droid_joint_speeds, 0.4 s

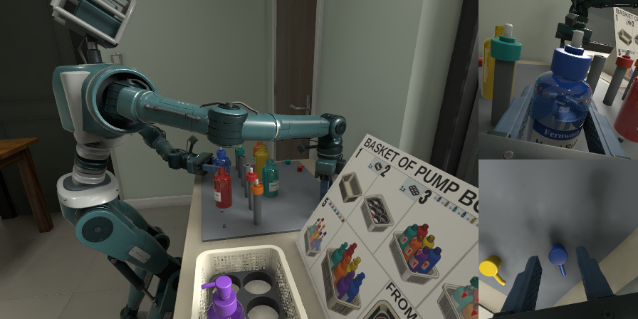R joints 71 63 -75 57 -96 83 -123, 491 -554 861, 0 0 -100, 90 44 0, 40. L joints 40 8 -95 100 -52 -37 -89, 339 -227 895, 51 -86 0, -86 -51 0, 52. Torso joints 379. Base. Camera -114 -1010 1241, 52 78 -34, 82 -57 -4

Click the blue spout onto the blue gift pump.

[0.01, -0.03, -0.15, -0.06, 0.08, -0.11, -0.10, 0.64, 0.00, 0.00, 0.00, 0.00, 0.00, 0.00, 0.00, 0.61, 0.000, 0.000, 0.000, 0.000]
